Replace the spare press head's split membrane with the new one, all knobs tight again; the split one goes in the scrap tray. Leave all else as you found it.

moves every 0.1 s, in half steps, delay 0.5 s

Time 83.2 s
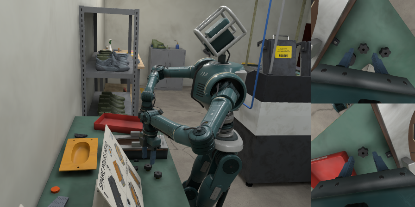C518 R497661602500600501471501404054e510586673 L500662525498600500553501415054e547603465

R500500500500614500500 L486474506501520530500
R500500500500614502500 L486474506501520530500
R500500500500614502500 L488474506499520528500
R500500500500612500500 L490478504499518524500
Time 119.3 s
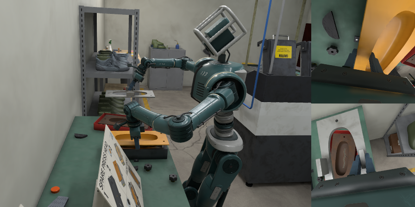C518 R463622686451587493486500599014e560577718 L486654547514596525489477597036e529598477

L498498508
L500498510
L504498510
L506498508
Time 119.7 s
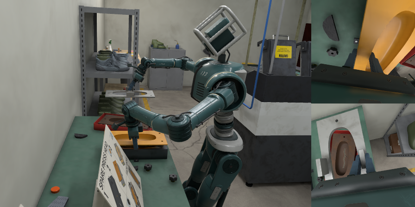C518 R463622686451587493486500599014e559577718 L484654547514596525488477597036e528598478

L508498506
L508500498
L508502492
L506506490
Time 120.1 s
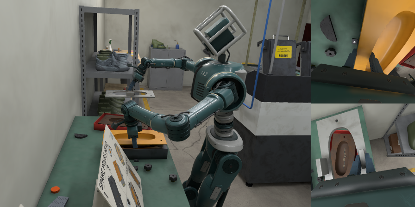C518 R463622686451587493486500599014e559577718 L483654549514596525488477597036e527598480

L504510492
L502516494
L502520494
hold
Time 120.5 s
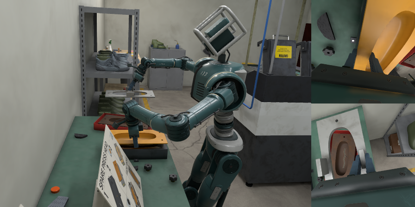C518 R463622686451587493486500599014e560577718 L485654550514596525488477597036e527598480

hold
L502510494
L502502496
L504498496
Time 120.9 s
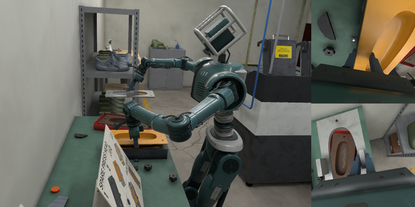C518 R463622687451587493486500599014e560577718 L485654550514595527488475596036e528598478

L506496496
L506494496
hold
hold
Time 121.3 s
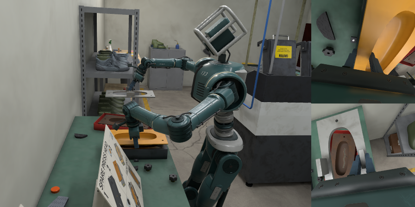C518 R463622687451587493486500599014e560577718 L485654550514595527488475596036e528598478

hold
L500502500
L500506500
L500510500
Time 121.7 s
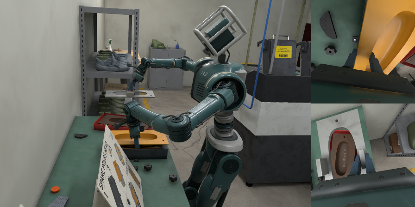C518 R463622686451587493486500599014e559577718 L486654549514596525488477597036e528598478

L500508500
L500504500
hold
hold
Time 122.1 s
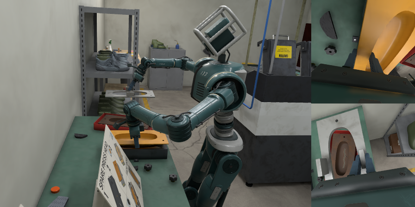C518 R463622686451587493486500599014e559577718 L486654549514596525488477597036e528598478

L500512500
L500524500
L502530498
L502526498
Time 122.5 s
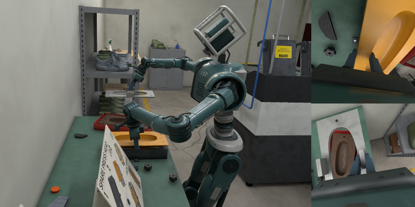C518 R463622686451587493486500599014e559577718 L486656549514596525488477597036e528599479

L502514500
L500504500
hold
hold
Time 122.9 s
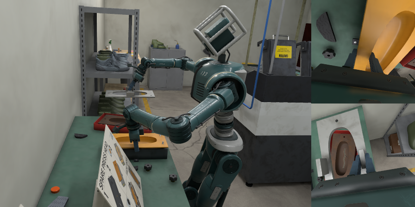C518 R463622686451587493486500599014e560577718 L486659549514596525488477597036e528600479

L500502500500500500518
hold
hold
L502500500
hold
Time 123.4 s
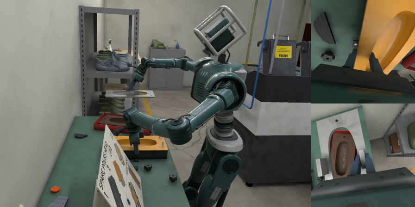C518 R463622686451587493486500599014e560577718 L486662549514596525488477597036e528601479

hold
R503498484 L500488496
R507502458 L496466492
R512508428 L493448484
